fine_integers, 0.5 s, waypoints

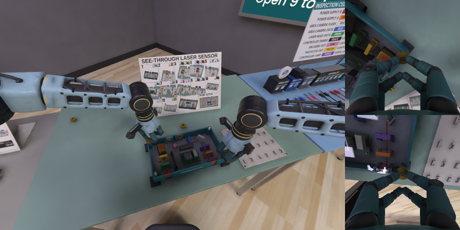R 363 -211 79, -5 -2 -100, 39 -92 0, 10, tips 17 -13 129, 19 14 129, -19 5 127, -19 -6 127. L 450 86 79, 7 -4 -100, 59 81 1, 10, tips 20 13 129, 19 -13 129, -19 -5 127, -19 6 127. Base. Head 0 47. Camera 127 0 551, 68 0 -73, 0 -100 0
36272,-21148,7916,30623,6279,-814,1045,1690,-1275,12879,1857,1390,12882,-1857,523,12741,-1857,-587,12733,45036,8609,7898,9431,29127,-309,1042,1979,1345,12909,1857,-1316,12855,-1857,-486,12678,-1857,610,12702,0,0,0,13,8197

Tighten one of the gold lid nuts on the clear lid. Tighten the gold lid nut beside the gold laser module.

36335,-21404,8499,30121,8021,-1303,0,1868,-1088,12819,1857,578,12634,-1857,573,12691,-1857,-639,12684,45336,8825,8360,7787,29586,-370,0,1848,995,12762,1857,-564,12609,-1857,-588,12629,-1857,661,12653,-5,-7,-3,24,8201
